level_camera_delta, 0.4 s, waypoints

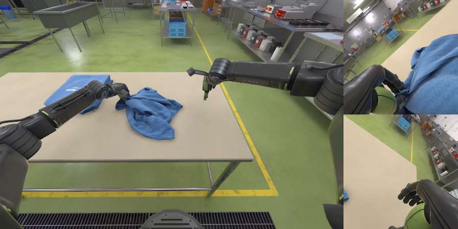R 173 407 547, 1 100 7, 15 -7 99, 57, tips 15 11 124, 21 82 125, 4 82 125, -13 83 122, -27 85 109. L -265 480 595, 5 96 26, -17 26 -95, 0, tips 17 -44 122, 22 -59 126, 5 -58 125, -12 -52 122, -28 -54 109. Base. Head 0 46. Camera 1334, 0 72 69, 100 0 0

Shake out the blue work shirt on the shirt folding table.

R488502499498502500501t500500500i500499500m500500500r500500500l500499500 L499508499500500500500t502477488i498518492m500508497r500500500l500500500 B500500500
